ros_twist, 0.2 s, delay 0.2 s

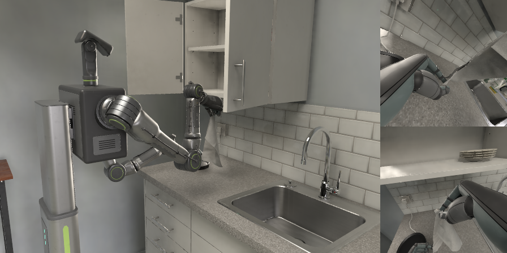R 682 -82 1279, 40 53 -75, 89 -43 16, 0, tips 15 47 148, 19 64 149, 8 53 80, -12 50 72, -26 48 65. L 668 -11 1001, 5 -95 -31, -100 -5 0, 0, tips 18 -42 148, 19 -69 149, 8 -52 89, -12 -48 79, -26 -46 71. Camera -367 -1329 1530, 57 80 -20, 81 -58 0

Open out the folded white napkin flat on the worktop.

right_twist: {linear: {x: 0.000, y: 0.000, z: 0.000}, angular: {x: 0.00, y: 0.00, z: 0.00}}
right_gripper: {position: 0.000}
right_thumb: {thumb_x: 0.000, thumb_y: 0.000, thumb_z: 0.000}
right_index: {index_x: 0.000, index_y: 0.000, index_z: 0.000}
right_middle: {middle_x: 0.000, middle_y: 0.000, middle_z: 0.000}
right_ring: {ring_x: 0.000, ring_y: 0.000, ring_z: 0.000}
right_little: {little_x: 0.000, little_y: 0.000, little_z: 0.000}
left_twist: {linear: {x: 0.000, y: 0.000, z: 0.000}, angular: {x: 0.00, y: 0.00, z: 0.00}}
left_gripper: {position: 0.000}
left_thumb: {thumb_x: 0.000, thumb_y: 0.000, thumb_z: 0.000}
left_index: {index_x: 0.000, index_y: 0.000, index_z: 0.000}
left_middle: {middle_x: 0.000, middle_y: 0.000, middle_z: 0.000}
left_ring: {ring_x: 0.000, ring_y: 0.000, ring_z: 0.000}
left_little: {little_x: 0.000, little_y: 0.000, little_z: 0.000}
